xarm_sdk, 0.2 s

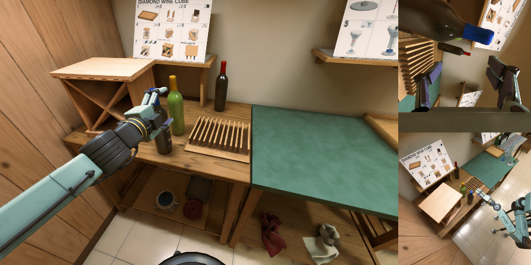R 697 52 264, 91 -40 -10, 19 19 96, 94. Base. Camera 241 -10 509, 78 -9 -63, -11 -99 0
arm.set_servo_cartesian([696.5, 51.7, 263.6, 96.1, 14.7, 67.9])
arm.set_gripper_position(667)
base.move(0.0, 0.0, 0.0)

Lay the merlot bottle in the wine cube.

arm.set_servo_cartesian([709.0, 2.0, 275.6, 98.3, 23.6, 67.1])
